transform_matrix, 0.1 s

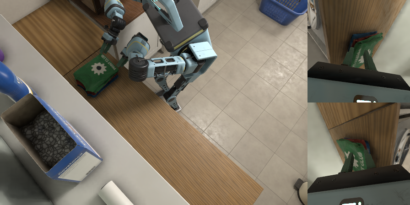R 487 -148 988, 70 28 -65, -59 -27 -76, 32. L 423 -6 987, 75 13 -64, 60 27 76, 30. Base. Camera 550 755 2134, -17 -35 -92, -91 41 2
right matrix: 0.392 -0.595 0.702 0.487 -0.920 -0.271 0.284 -0.148 0.022 -0.757 -0.653 0.988; gripper: 0.032
left matrix: -0.274 0.597 0.754 0.423 0.954 0.267 0.135 -0.006 -0.121 0.756 -0.643 0.987; gripper: 0.030
base: 0.000 0.000 0.000

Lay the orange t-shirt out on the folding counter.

right matrix: 0.393 -0.626 0.674 0.487 -0.919 -0.282 0.274 -0.148 0.019 -0.727 -0.686 1.007; gripper: 0.036
left matrix: -0.288 0.631 0.720 0.418 0.949 0.291 0.125 0.002 -0.130 0.719 -0.682 1.006; gripper: 0.035
